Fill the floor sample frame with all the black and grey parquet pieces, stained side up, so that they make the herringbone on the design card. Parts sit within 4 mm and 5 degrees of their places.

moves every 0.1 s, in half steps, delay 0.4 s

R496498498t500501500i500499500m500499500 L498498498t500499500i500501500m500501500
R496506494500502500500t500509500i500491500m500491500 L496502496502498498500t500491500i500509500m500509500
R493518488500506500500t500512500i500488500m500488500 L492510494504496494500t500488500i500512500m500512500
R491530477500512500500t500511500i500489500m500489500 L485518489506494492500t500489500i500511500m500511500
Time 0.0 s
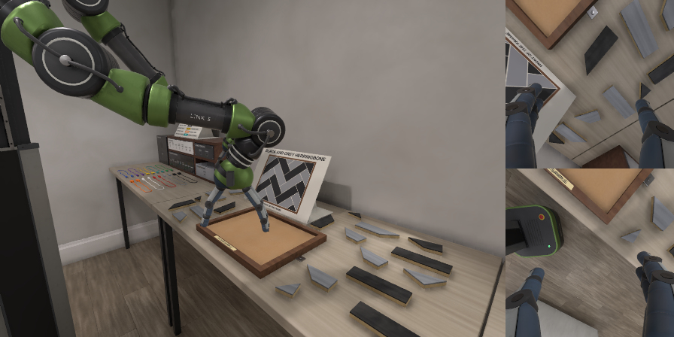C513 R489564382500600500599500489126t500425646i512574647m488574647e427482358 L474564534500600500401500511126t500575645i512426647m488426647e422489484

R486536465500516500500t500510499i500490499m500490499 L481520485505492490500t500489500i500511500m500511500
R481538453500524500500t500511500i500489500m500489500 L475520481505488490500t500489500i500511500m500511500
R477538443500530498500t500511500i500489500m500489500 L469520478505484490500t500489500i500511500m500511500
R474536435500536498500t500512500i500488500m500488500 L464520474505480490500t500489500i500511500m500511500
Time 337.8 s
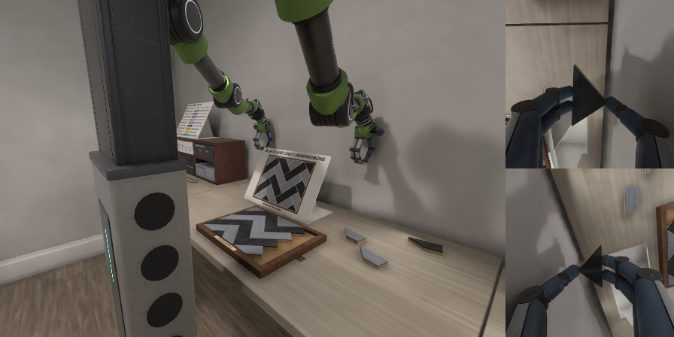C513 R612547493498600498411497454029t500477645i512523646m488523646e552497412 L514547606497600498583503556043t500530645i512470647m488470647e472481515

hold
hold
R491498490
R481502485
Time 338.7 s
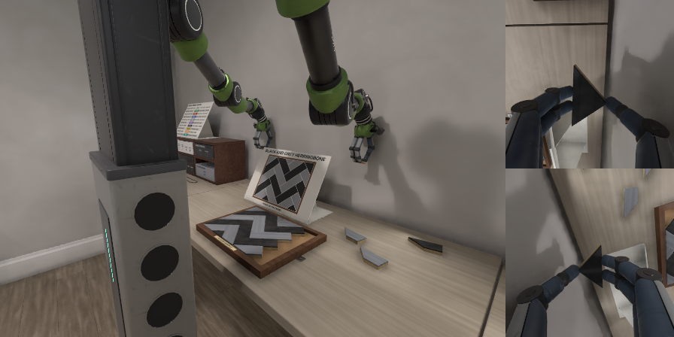C513 R611546492498600498411497454029t500477645i512523646m488523646e551497411 L514546606497600498583503556043t500530645i512470647m488470647e472479515

R414530429500494500500
R410534429500494500500
R408540427500494500500
R408544427500494502500
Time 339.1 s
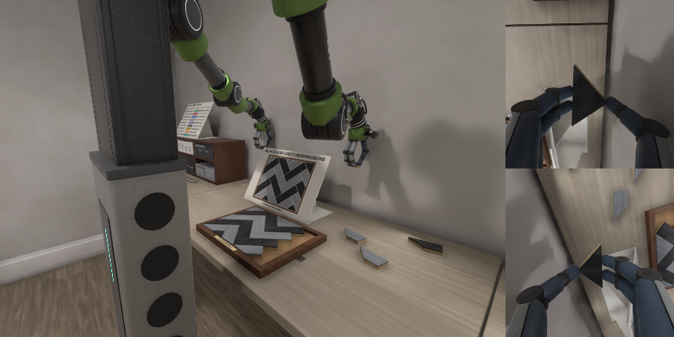C513 R601549485497600499412497452029t500477645i512523646m488523646e544507402 L514546606497600498583503556043t500530645i512470647m488470647e472479515

R409546425
R409548425498494500500
R408548427498494500500
R406550427500494500500
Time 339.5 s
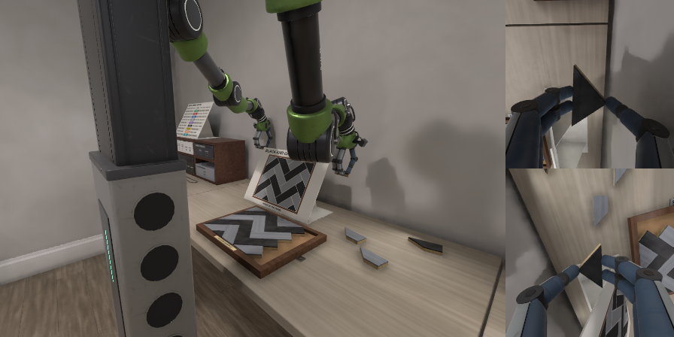C513 R586556473498600499414498449029t500477645i512523646m488523646e533518388 L514546606497600498583503556043t500530645i512470647m488470647e472479515

R406552427500494502500
R408554427500494502500
R410552429500494502500
R412552427500494500500
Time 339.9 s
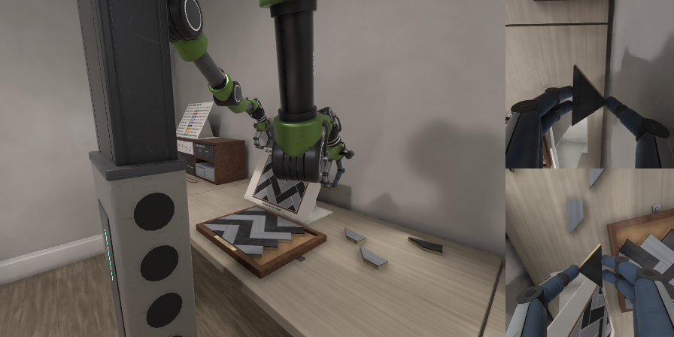C513 R571563461498600499415498447029t500477645i512523646m488523646e523525372 L514546606497600498583503556043t500530645i512470647m488470647e473479515

R411552425
R411552425500494500500
R411548425500494502500
R411546425500494502500
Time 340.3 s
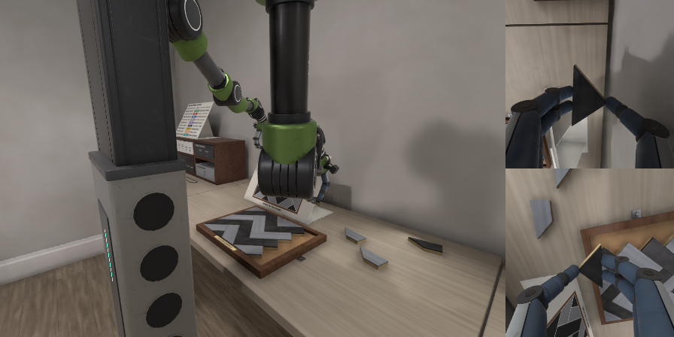C513 R553574448498600499418497443029t500477645i512523646m488523646e516527355 L514546606497600498583503556043t500530645i512470647m488470647e473479515

R410542427500494502500
R410538429
R410534431500494502500
R412530435
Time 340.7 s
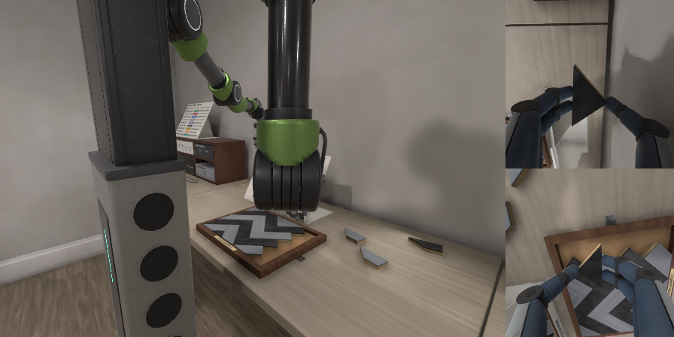C513 R537583435498600499420498441029t500477645i512523646m488523646e513527339 L514546606497600498583503556043t500530645i512470647m488470647e473479515

R418526437498494502500
R429522444
R441518451498496500500
R456514465
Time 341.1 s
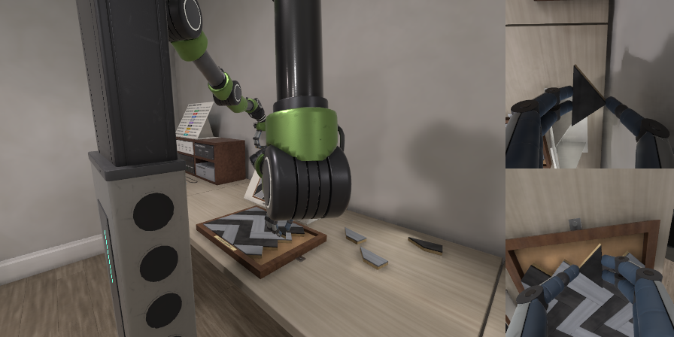C513 R521590422498600499422498438029t500477645i512523646m488523646e518524327 L514546606497600498583503556043t500530645i512470647m488470647e473478515

R470512474500498502500
R483512485
R491514490t500507498i500492497
R496512496
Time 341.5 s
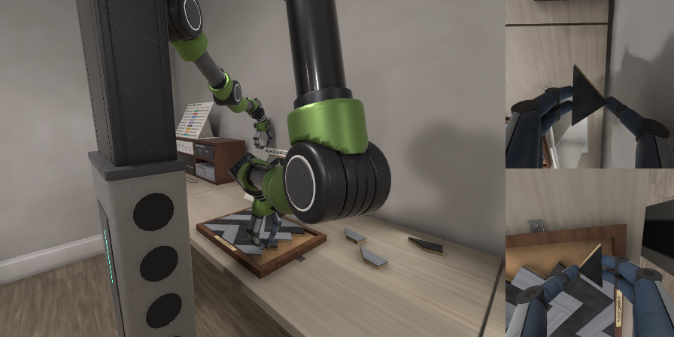C513 R509594413498600498423498436029t500477645i512523646m488523646e526522323 L514546606497600499583503556043t500530645i512470647m488470647e473478516

hold
R500502498
hold
hold
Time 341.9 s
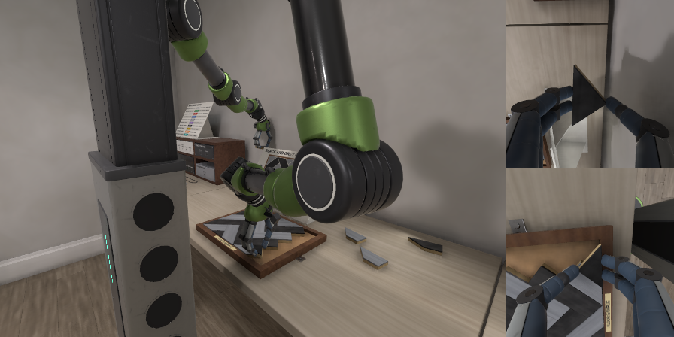C513 R503597409498600498424497435029t500477645i512523646m488523646e529522323 L514546606497600499583503556043t500530645i512470647m488470647e473478515

R498502496
R498504496502498498500
R498510496
R498512496
R498512496
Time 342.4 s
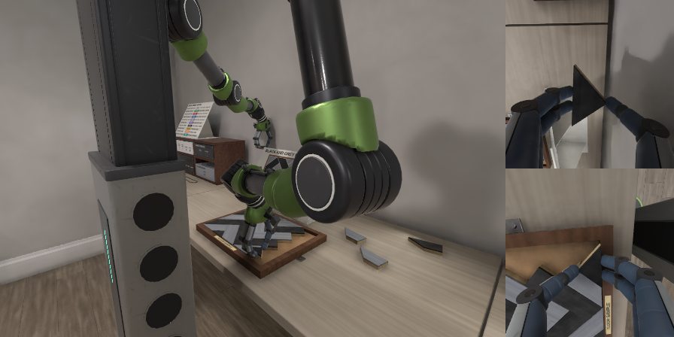C513 R503598409498600498424497435029t500477645i512523646m488523646e529522324 L514546606497600499583503556043t500530645i512470647m488470647e473478515

R498510498
hold
hold
R500500498
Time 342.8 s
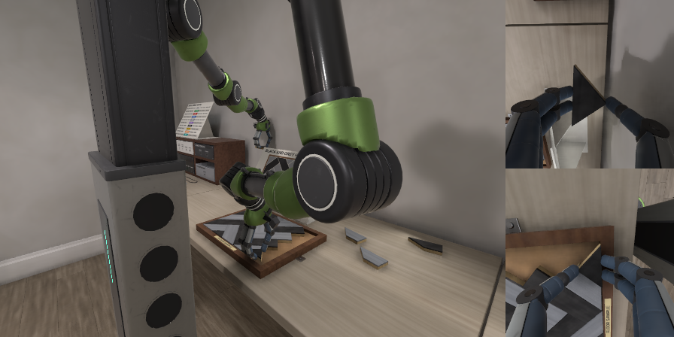C513 R503599409498600499424498435029t500477645i512523646m488523646e529522324 L514546606497600499583503556043t500530645i512470647m488470647e473478515

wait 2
Rt500504499i500496499m500496499
Rt500500499i500499500m500499500
Rt500499500i500502500m500502500
Rt500498500i500503500m500503500
Rt500497500i500504500m500504500
hold
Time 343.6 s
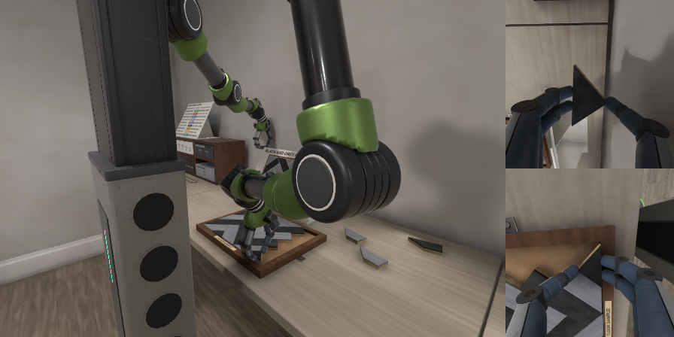C513 R503601409498600499424498434029t500477645i512523646m488523646e529522324 L514546606497600499583503556043t500530645i512470647m488470647e473478515

Rt500497500i500501500
Ri500501500m500501500
Rm500501500
hold
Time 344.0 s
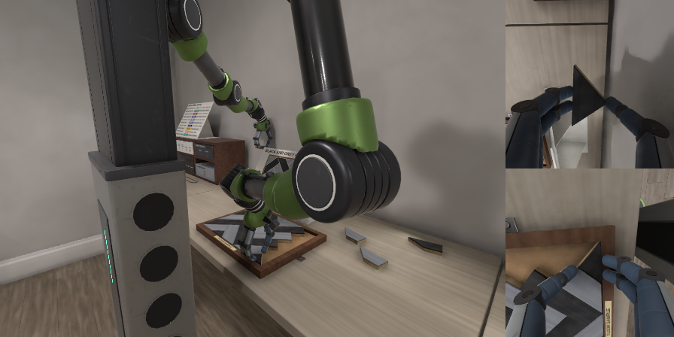C513 R503601409498600499424498434034t500474645i512526646m488525646e529522324 L514546606497600499583503556043t500530645i512470647m488470647e473478515

hold
R503500490498500502500
R507502484494500506500
R509504479491500511500
R507504480491500511500
R499504484492500508500
R491502490
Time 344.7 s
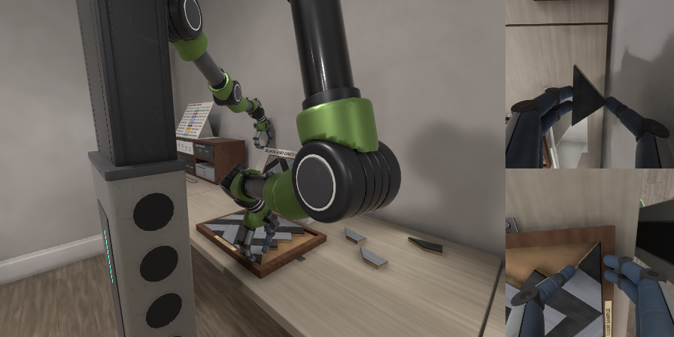C513 R503601409498600498424498434039t500471645i512527646m488528647e529522324 L514546606497600499583503556043t500530645i512470647m488470647e473478515

R484502495
R484500497
R488500497
hold
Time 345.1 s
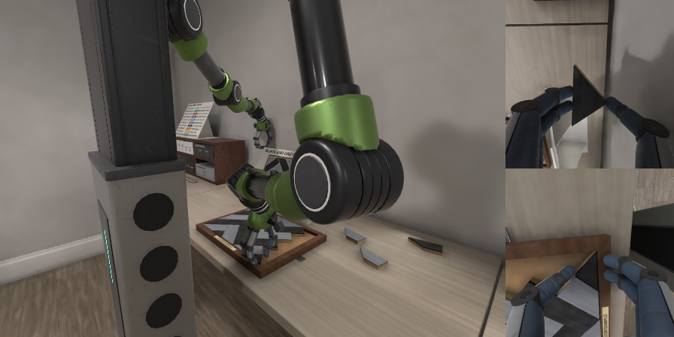C513 R504601406492599493425490435039t500471645i512527646m488528647e528522321 L514546606497600499583503556043t500530645i512470647m488470647e473478515

hold
hold
R500496502506500494500
R502494508513502487500
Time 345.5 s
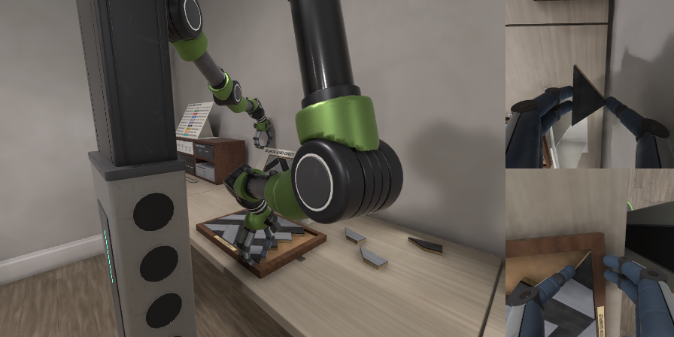C513 R502602405492599492425489435040t500470645i512527646m488528647e529522323 L514546606497600498583503556043t500530645i512470647m488470647e473478516

R499494514517502483500
R495496518517502483500
R497498518
R501500516506500494500
R504502508
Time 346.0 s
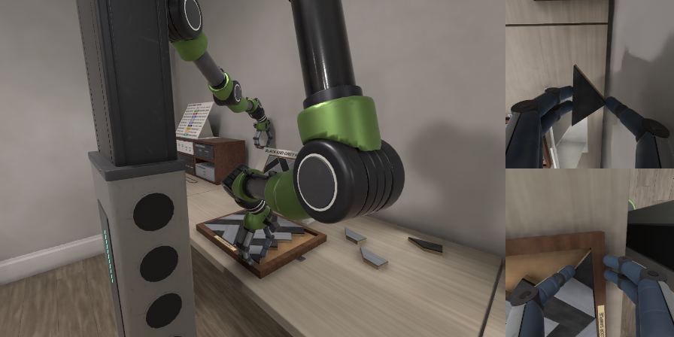C513 R502601406495600495424493435040t500471645i512527646m488528647e530522323 L514546606497600499583503556043t500530645i512470647m488470647e473478515

R506500502
R508500498
R508500498
R506500498
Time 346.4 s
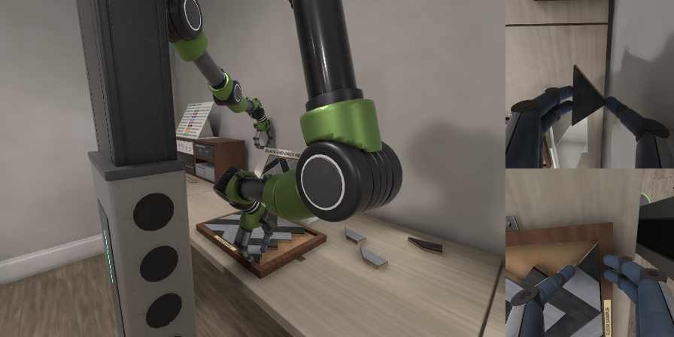C513 R502601410503600503424504436040t500471645i512527646m488528646e531523326 L514546606497600498583503556043t500530645i512470647m488470647e473478515

hold
hold
hold
hold
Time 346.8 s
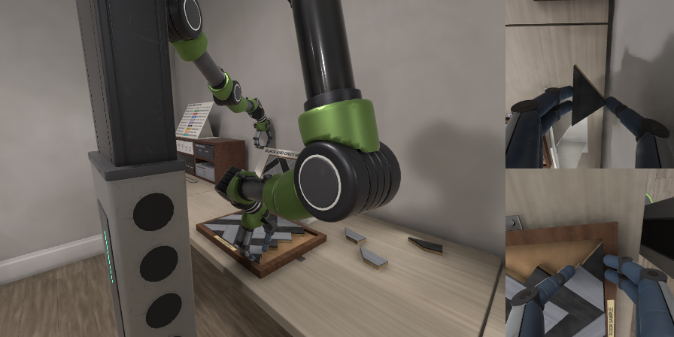C513 R503601410503600503424504435040t500471645i512527646m488528646e530523326 L514546606497600499583503556043t500530645i512470647m488470647e473478515

hold
R500502496
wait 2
R504502498m500500501
R506502498i500501501
R510502495
R510502495
Lt500492499i500507498m500508498
Rm500499500
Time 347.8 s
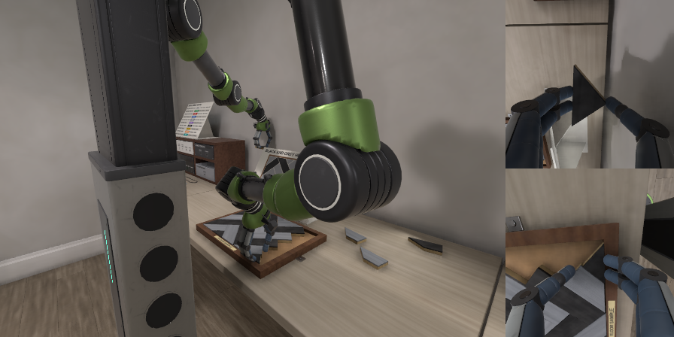C513 R503601410503600503424504435040t500471645i512527646m488528646e530523325 L514546606497600499583503556043t500530645i512470647m488470647e473478515

Ri500499500
hold
Rm500498500
Rt500496500i500504500m500503500
